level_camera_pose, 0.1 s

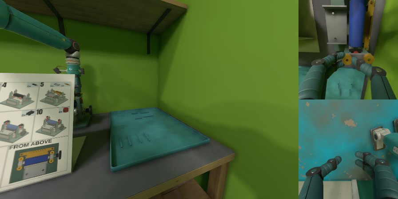R 99 698 -466, 0 100 0, -41 0 91, 33, tips 0 -26 146, 12 24 147, -12 24 147. L -388 70 536, 0 100 0, -36 0 93, 13, tips 0 15 144, 12 -15 146, -12 -15 145. Base. Head 46 11. Camera 1045, 0 19 98, 100 0 0
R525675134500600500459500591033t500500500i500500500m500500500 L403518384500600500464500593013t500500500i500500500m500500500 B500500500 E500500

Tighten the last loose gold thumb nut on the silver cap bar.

L404518384500600500514500599000t500475486i500521491m500520491
